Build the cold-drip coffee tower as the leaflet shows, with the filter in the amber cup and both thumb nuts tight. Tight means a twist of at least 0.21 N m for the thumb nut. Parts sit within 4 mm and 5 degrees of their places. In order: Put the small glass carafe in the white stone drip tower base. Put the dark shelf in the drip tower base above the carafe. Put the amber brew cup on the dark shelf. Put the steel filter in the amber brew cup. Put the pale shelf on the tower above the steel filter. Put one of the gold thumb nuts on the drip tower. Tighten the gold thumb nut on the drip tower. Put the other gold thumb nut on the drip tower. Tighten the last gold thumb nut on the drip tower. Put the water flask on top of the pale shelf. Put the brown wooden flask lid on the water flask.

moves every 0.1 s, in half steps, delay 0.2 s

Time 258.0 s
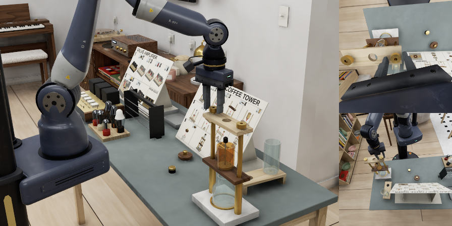C521 R532614542500600500430500571042e457518542

R500498500500438500500
R500498500500438500500
R500500498500438500500
R498500498500438500500
R498500500500438500500
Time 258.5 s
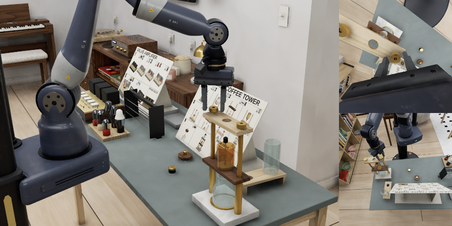C521 R533614542499600500402499521042e457518543

R498498500500438500500
R500498500500438500500
R500500498500438500500
R498500498500438500500
R498500500500438500500
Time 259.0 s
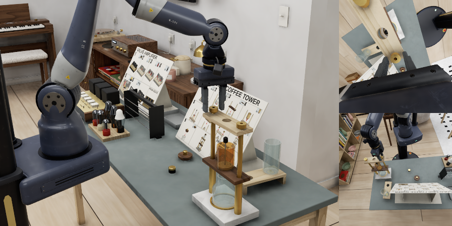C521 R533614542500600499407500464042e457517543

R498498500500438500500
R498500500498440500500
R498500500498440500500
R500498500500438500500
R500498500500438500500
